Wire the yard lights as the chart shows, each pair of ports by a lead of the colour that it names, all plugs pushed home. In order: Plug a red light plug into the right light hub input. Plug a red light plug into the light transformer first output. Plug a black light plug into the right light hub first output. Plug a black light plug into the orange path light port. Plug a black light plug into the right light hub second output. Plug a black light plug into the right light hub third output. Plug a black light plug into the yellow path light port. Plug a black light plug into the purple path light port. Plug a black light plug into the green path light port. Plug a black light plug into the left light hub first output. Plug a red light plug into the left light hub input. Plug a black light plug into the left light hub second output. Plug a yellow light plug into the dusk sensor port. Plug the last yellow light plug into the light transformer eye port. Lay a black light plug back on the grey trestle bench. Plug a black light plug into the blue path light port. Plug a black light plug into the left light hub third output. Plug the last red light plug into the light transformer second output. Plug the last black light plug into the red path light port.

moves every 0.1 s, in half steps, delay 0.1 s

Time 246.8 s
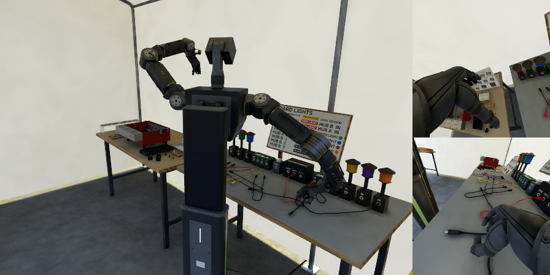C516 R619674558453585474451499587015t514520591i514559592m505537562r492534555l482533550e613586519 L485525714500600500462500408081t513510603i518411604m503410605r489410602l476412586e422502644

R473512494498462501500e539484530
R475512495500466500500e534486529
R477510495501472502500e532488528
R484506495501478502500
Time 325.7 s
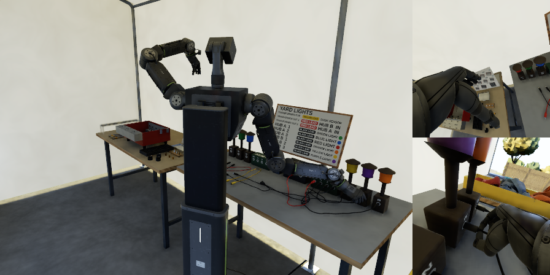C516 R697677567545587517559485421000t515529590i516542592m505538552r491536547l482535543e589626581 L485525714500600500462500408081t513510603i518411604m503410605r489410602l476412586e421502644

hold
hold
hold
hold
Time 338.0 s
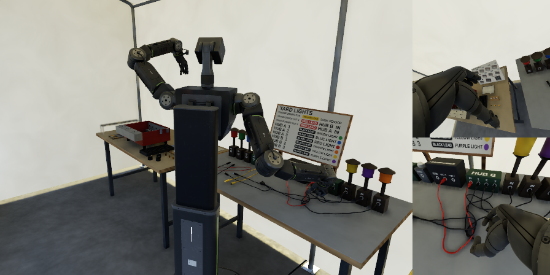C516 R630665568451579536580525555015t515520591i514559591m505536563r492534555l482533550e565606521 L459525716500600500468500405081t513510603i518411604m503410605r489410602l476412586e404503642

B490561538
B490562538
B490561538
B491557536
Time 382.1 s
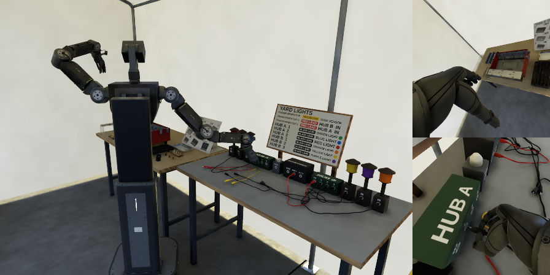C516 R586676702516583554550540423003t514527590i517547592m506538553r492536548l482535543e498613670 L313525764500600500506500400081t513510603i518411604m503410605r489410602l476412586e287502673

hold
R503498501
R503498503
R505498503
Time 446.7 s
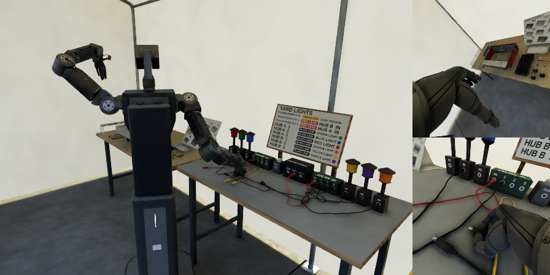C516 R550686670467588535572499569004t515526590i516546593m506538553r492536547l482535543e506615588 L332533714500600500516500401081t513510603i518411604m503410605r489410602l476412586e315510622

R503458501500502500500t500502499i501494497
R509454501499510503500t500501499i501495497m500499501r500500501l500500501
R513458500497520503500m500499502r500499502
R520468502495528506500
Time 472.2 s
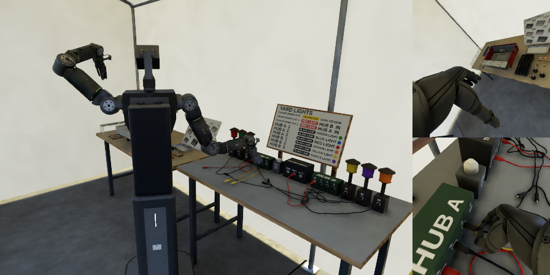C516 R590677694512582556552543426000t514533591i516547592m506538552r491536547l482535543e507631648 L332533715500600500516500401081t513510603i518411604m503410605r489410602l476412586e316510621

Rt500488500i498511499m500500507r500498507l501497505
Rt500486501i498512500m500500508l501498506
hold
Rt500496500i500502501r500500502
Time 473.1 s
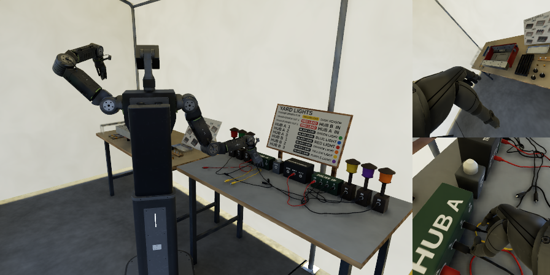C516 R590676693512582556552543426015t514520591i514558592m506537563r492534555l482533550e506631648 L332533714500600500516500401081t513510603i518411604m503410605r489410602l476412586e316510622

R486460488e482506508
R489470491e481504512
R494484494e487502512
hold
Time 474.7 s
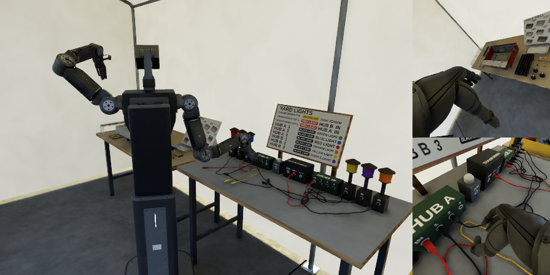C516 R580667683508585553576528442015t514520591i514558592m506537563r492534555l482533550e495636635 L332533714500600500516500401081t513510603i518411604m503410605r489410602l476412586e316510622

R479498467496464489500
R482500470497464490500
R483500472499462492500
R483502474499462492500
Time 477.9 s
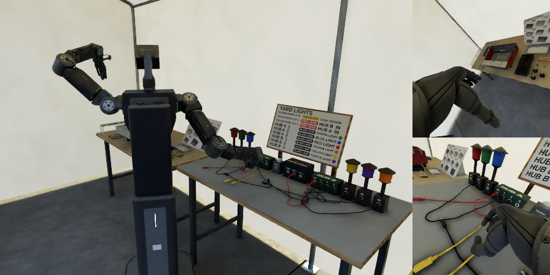C516 R559669653453586519535499594015t514520591i514558592m506537563r492534555l482533550e513610587 L332533714500600500516500401081t513510603i518411604m503410605r489410602l476412586e316510622

R488506483500460500500
R488506483498462501500e535482512
R488508483498462501500e541472510
R488508481498462501500e543466510
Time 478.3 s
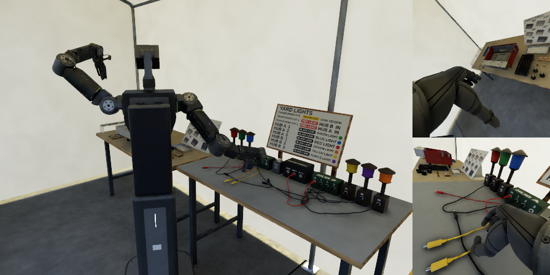C516 R557670650450586507512499599015t514520591i514558592m506537563r492534555l482533550e518609590 L332533714500600500516500401081t513510603i518411604m503410605r489410602l476412586e316510622

R490508480500462500500e543468511
R490510480500462500500e543470516
R490510482500460500500e540472519
R488512483500460500500e538472521
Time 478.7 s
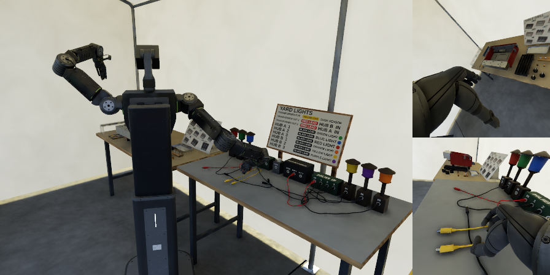C516 R555672646450586494486499599015t514520591i514558592m506537563r492534555l482533550e527602593 L332533714500600500516500401081t513510603i518411604m503410605r489410602l476412586e316510622

R486512481500460500500e536474522
R485514480500462500500e534474523
R486512481500462500500e531476526
R488512483500462500500e527482527
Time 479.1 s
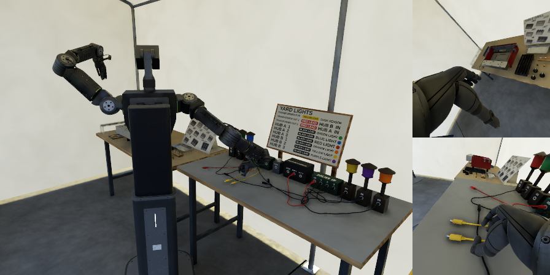C516 R553674643452586484465499594015t514520591i514558592m506537563r492534555l482533550e532599596 L332533714500600500516500401081t513510603i518411604m503410605r489410602l476412586e316510622

R489510485499466498500e524486524
R489510487499470498500e521486521
R493508490500478500500e518488517
R496506493500484500500e514492517
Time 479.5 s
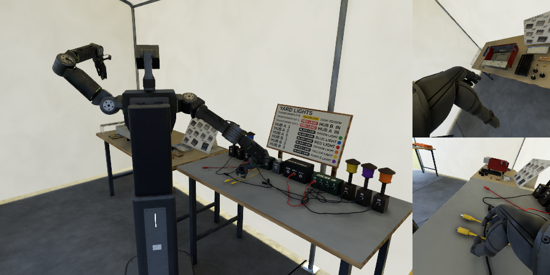C516 R551676640457587475447499585015t514520591i514558592m506537563r492534555l482533550e536596600 L332533714500600500516500401081t513510603i518411604m503410605r489410602l476412586e316510622

R497502497500490500500
hold
hold
hold
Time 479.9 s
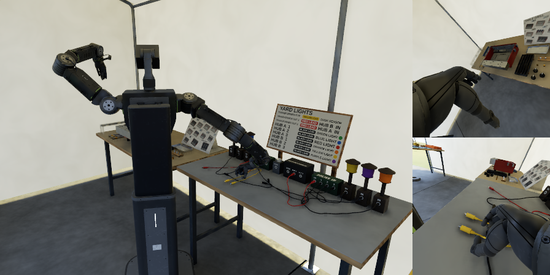C516 R551677639459587472442499582015t514520591i514558592m506537563r492534555l482533550e538595602 L332533714500600500516500401081t513510603i518411604m503410605r489410602l476412586e316510622

R499500498
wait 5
R498498501
hold
hold
hold
R492500496
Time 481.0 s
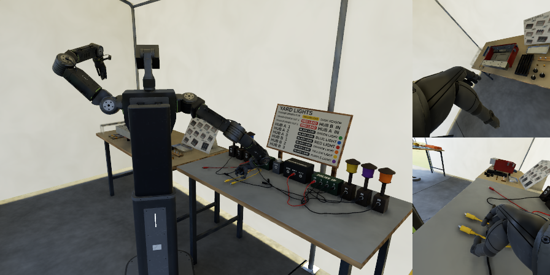C516 R551677639459587472442499582015t514520591i514558592m506537563r492534555l482533550e538595602 L332533714500600500516500401081t513510603i518411604m503410605r489410602l476412586e316510622

R484502495e501488489
R475504495e502482487
R469508495499502498500e499486484
R463518495e492496482
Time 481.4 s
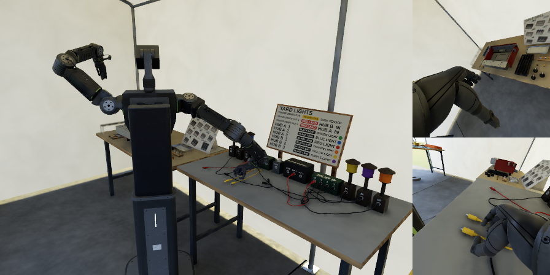C516 R548677639459587472442499582015t514520591i514558592m506537563r492534555l482533550e538593600 L332533714500600500516500401081t513510603i518411604m503410605r489410602l476412586e316510622

R462526491501502497500e486508483
R470532493
R481534493
R492530494
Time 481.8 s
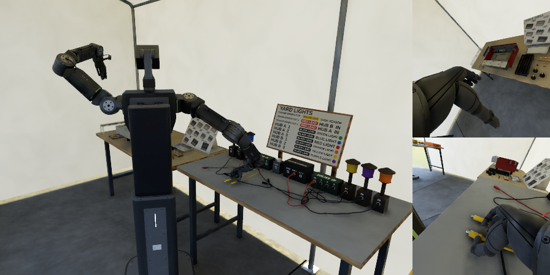C516 R542682638460587473443500582015t514520591i514558592m506537563r492534555l482533550e536594598 L332533714500600500516500401081t513510603i518411604m503410605r489410602l476412586e316510622

R496522495
R499512496
hold
hold
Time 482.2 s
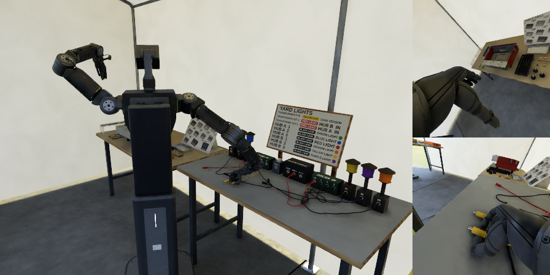C516 R542686637460587473443499582015t514520591i514558592m506537563r492534555l482533550e535597599 L332533714500600500516500401081t513510603i518411604m503410605r489410602l476412586e316510622

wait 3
R500500500
R500502500
hold
hold
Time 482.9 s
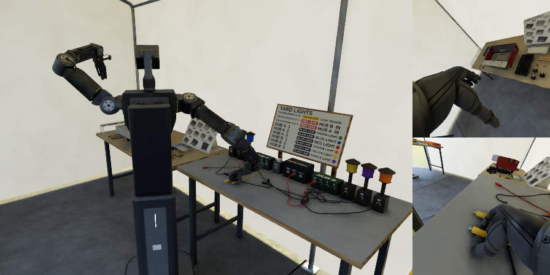C516 R542686637460587473443500582015t514520591i514558592m506537563r492534555l482533550e535597599 L332533714500600500516500401081t513510603i518411604m503410605r489410602l476412586e316510622

R499502498
Rt500502500i500497500
Rt500505500i500495500
Ri500495500
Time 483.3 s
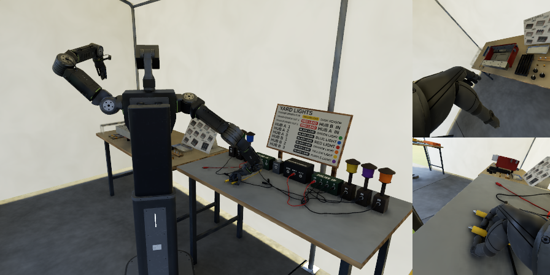C516 R542687637460587473443500582014t514521591i514558592m506537563r492534555l482533550e534598599 L332533714500600500516500401081t513510603i518411604m503410605r489410602l476412586e316510622

Ri501495500
Rt500502500i501494500
Ri501495500
Rt500502500i500494500
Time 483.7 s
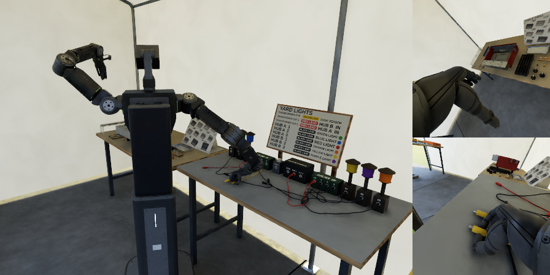C516 R542687637460587473443500582005t514525591i515550592m506537563r492534555l482533550e534598599 L332533714500600500516500401081t513510603i518411604m503410605r489410602l476412586e316510622

Rt500499499i500499499
Rt500502498i500497498m500500499r500500499
Rt501505497i501495496m500500497r500500497l500500498
R500502500t501507497i501493496
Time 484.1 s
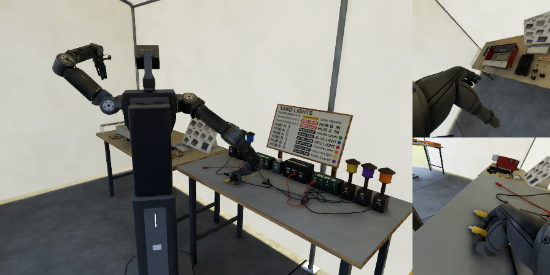C516 R542687637460587473443500582005t514525590i515548592m506537562r492534555l482533550e534598599 L332533714500600500516500401081t513510603i518411604m503410605r489410602l476412586e316510622

Rm500500497l501500498
Rt501506498m500500497r500500498l501500498
Rr500500498
R497502499m500500497r500500498l500500498
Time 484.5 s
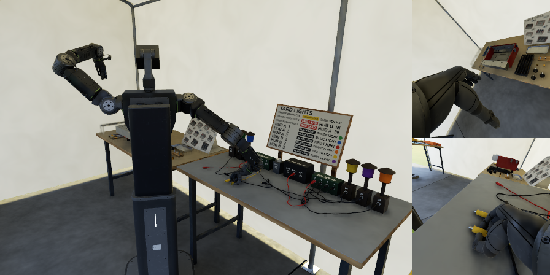C516 R542687637460587473443500582003t515526590i516547591m506537557r492534551l483533546e534598600 L332533714500600500516500401081t513510603i518411604m503410605r489410602l476412586e316510622

hold
Rm500500497r500500498l500500498
R500502500
hold
Rt500506498m500501498r500501498l500501499
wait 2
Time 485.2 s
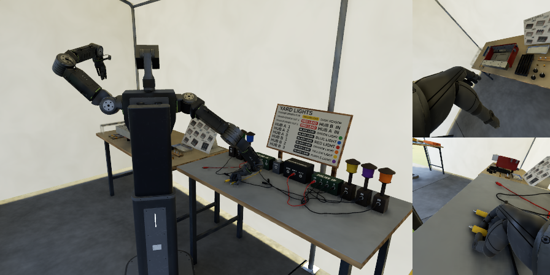C516 R542687637460587473443500582003t515526590i516547591m506538553r492534548l482533544e534598600 L332533714500600500516500401081t513510603i518411604m503410605r489410602l476412586e316510622

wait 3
R499492498
R500482500
R500466500
R501458502500502500500
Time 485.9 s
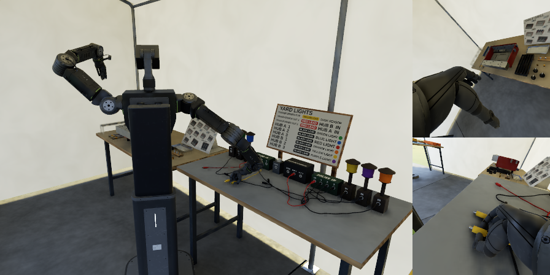C516 R542685637460588473443500582003t514527590i516547591m506538553r492535548l482534544e535597599 L332533714500600500516500401081t513510603i518411604m503410605r489410602l476412586e316510622

R500456506500512500500
R500462513501522502500
R500472515501530502500
R503482516501532502500
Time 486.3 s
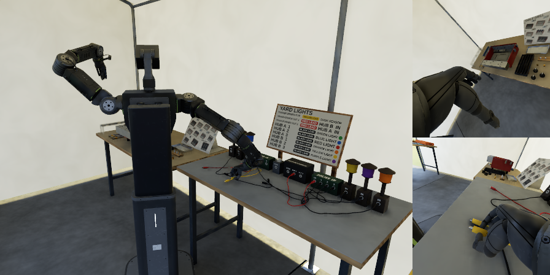C516 R542678639458587476450500587003t514527590i516547591m506538553r492535548l482534544e535592595 L332533714500600500516500401081t513510603i518411604m503410605r489410602l476412586e316510622

R504488513500534500500
R505490515500534500500e473512473
R503490516500532500500e466520471
R503492516500532500500e460526473
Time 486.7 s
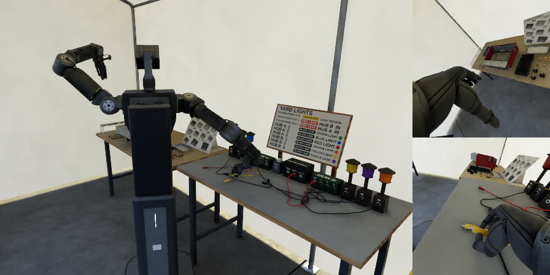C516 R543676642454587485468500595003t514527590i516547591m506538553r492535548l482534544e532592590 L332533714500600500516500401081t513510603i518411604m503410605r489410602l476412586e316510622

R505492515502532499500e461528475
R507494515502534499500e460528479
R509496514502534499500e459532482
R509498514500532500500e457532484
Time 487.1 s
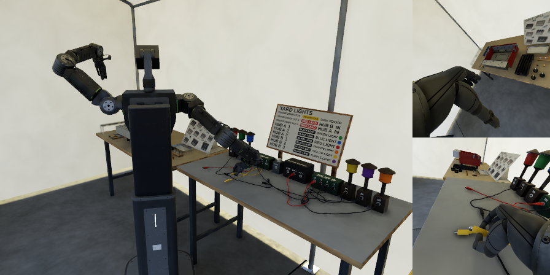C516 R544675645452587495488499599003t514527590i516547591m506538553r492535548l482534544e525596586 L332533714500600500516500401081t513510603i518411604m503410605r489410602l476412586e316510622

R509498514500532500500e456534487
R510496512500532500500e457532489
R512494511500534500500e457530490
R514494510500534500500e456530493
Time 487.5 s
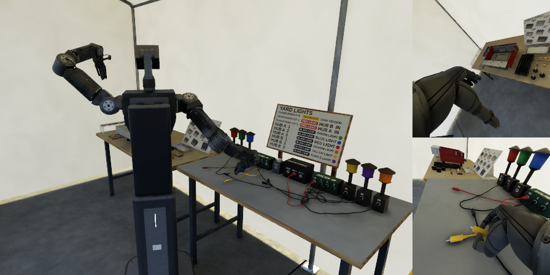C516 R545674648451587504507500600003t514527590i516547591m506538553r492535548l482534544e517602583 L332533714500600500516500401081t513510603i518411604m503410605r489410602l476412586e316510622

R514494510500532500500e457532497
R514494510500532500500e458532499
R514494510500532500500
R514494510502534499500
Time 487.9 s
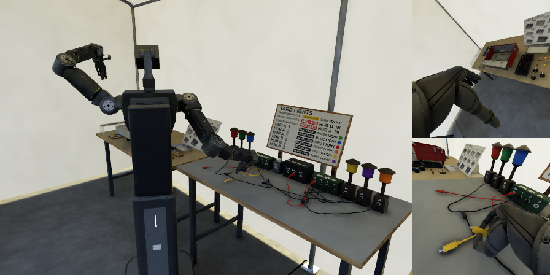C516 R548673650453587513527500596003t514527590i516547591m506538553r492535548l482534544e510607582 L332533714500600500516500401081t513510603i518411604m503410605r489410602l476412586e316510622

R513496508500532500500
R513496508500532500500
R514494510500532500500
R516494510502534499500
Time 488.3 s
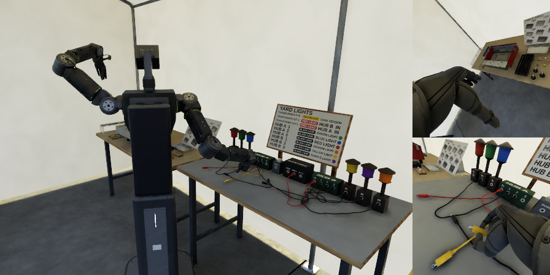C516 R550672652456587522545500589003t514527590i516547591m506538553r492535548l482534544e506609581 L332533714500600500516500401081t513510603i518411604m503410605r489410602l476412586e316510622

R516494510502534499500
R516494512500532500500
R514496512500532500500
R515496514499532498500
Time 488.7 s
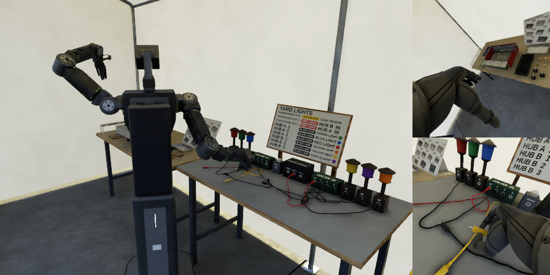C516 R553671654462587531562500578003t514527590i516547591m506538553r492535548l482534544e502609580 L332533714500600500516500401081t513510603i518411604m503410605r489410602l476412586e316510622

R516496512499534498500
R516496512500534500500
R517496514502532499500
R517496514502532499500
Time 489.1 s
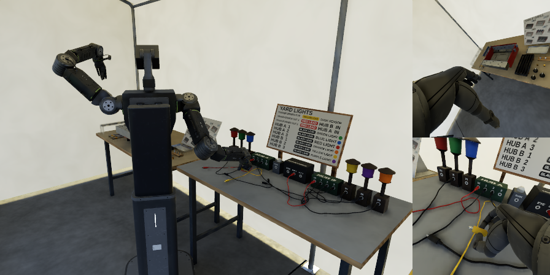C516 R557671657470587538578500562003t514527590i516547591m506538553r492535548l482534544e500610579 L332533714500600500516500401081t513510603i518411604m503410605r489410602l476412586e316510622

R517496515500532500500
R517496514500534500500e486516509
R519496513500534500500e481522514
R519496513500534500500
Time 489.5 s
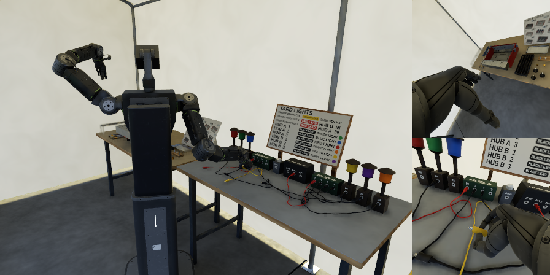C516 R559670659477587543588500548003t514527590i516547591m506538553r492535548l482534544e498612580 L332533714500600500516500401081t513510603i518411604m503410605r489410602l476412586e316510622

R519498515499532498500
R517500515499532498500
R519500515499532498500
R519498515500534500500
